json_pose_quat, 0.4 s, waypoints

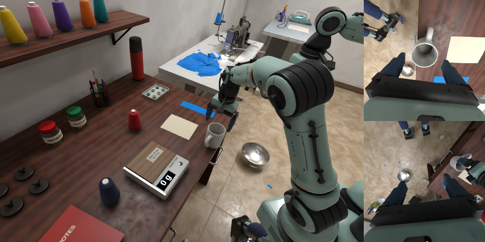R 295 40 327, 0 0 -100, 0 100 0, 94. L 350 253 133, 0 0 -100, 77 64 0, 94. Camera -159 594 662, 69 -24 -68, -24 -97 9
{"right": {"position": [0.295, 0.040, 0.327], "rotation": [0.000, 0.000, 1.000, 0.000], "gripper": 0.094}, "left": {"position": [0.350, 0.253, 0.133], "rotation": [0.002, -0.422, -0.906, -0.001], "gripper": 0.094}}

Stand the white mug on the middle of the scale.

{"left": {"position": [0.349, 0.252, 0.062], "rotation": [-0.003, -0.422, -0.906, 0.002]}}
